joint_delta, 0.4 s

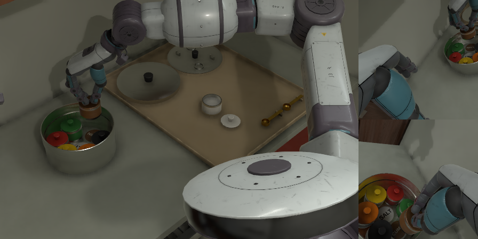R joints -17 118 57 102 99 -51 13, 790 -329 151, 0 0 -100, 91 42 0, 3, tips 21 48 153, 30 68 154, 6 76 155. L joints 117 24 -46 92 71 -94 12, 806 6 264, 0 1 -100, -71 70 0, 119, tips 21 14 152, 30 -130 154, 6 -130 154. Torso joints 283. Base. Camera 23 497 1047, 38 -64 -66, -86 -51 0

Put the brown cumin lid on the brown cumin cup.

R485498486509480527511497t499510496i500497499m501492497 B500500500
